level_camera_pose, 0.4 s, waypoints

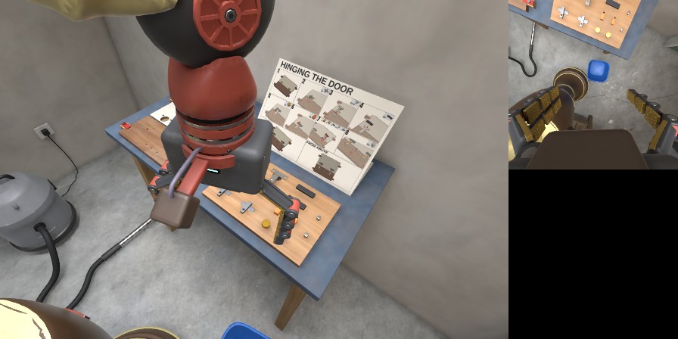R -29 320 171, 0 100 0, 96 0 -26, 132. Base. Camera 642, 2 76 65, 100 -2 0
R493580293500600500596500474132 B500500500

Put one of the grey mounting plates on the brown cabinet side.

B582534422
